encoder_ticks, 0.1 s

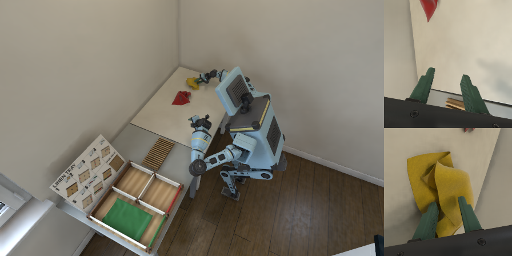R joints 111 58 -75 64 101 -40 -132, 746 -466 843, 75 27 -61, 44 49 75, 35. L joints 127 62 -70 138 -111 71 -37, 493 171 980, 67 -36 -64, -57 30 -77, 44. Torso joints 282. Base. Camera 50 1141 2191, 26 -59 -77, -89 -45 4
3308,2706,1199,2771,3194,1595,544,35,3489,2750,1253,3620,779,2859,1623,44,282,0,0,2048

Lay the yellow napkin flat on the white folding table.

3309,2701,1200,2764,3194,1594,542,19,3489,2750,1253,3620,780,2859,1623,44,282,0,0,2048
